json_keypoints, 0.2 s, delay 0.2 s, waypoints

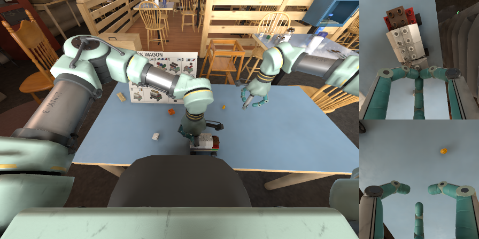R 535 -346 849, 0 0 -100, 73 -69 0, 40, tips 0 -28 133, 24 14 133, -25 14 133. L 355 -53 829, -2 -1 -100, -97 -22 3, 3, tips 0 10 133, 9 -5 132, -8 -5 132. Base. Head 0 52. Camera 101 -2 1282, 62 0 -79, 0 -100 0
{"right": {"points": [535.0, -345.8, 968.7, 513.4, -325.0, 848.7, 557.2, -366.3, 848.7], "thumb": [0.0, -28.4, 133.3], "index": [24.0, 13.9, 132.9], "middle": [-24.6, 14.1, 132.9]}, "left": {"points": [358.1, -52.0, 948.9, 343.9, -56.1, 829.2, 366.8, -50.8, 828.7], "thumb": [0.0, 9.9, 132.6], "index": [8.7, -5.0, 132.2], "middle": [-8.1, -4.7, 132.3]}, "base": [0.0, 0.0, 0.000], "head": [-0.001, 0.901]}

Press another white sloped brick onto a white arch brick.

{"right": {"points": [535.1, -345.7, 968.7, 513.6, -325.3, 848.6, 557.0, -366.2, 848.7], "thumb": [0.0, -27.9, 133.4], "index": [24.2, 13.8, 132.8], "middle": [-23.9, 13.8, 133.2]}, "left": {"points": [358.1, -56.4, 945.0, 345.2, -60.2, 825.3, 365.5, -55.5, 824.8], "thumb": [0.0, 1.0, 126.4], "index": [-2.4, 1.9, 123.2], "middle": [2.7, 2.1, 123.4]}, "head": [0.002, 0.900]}
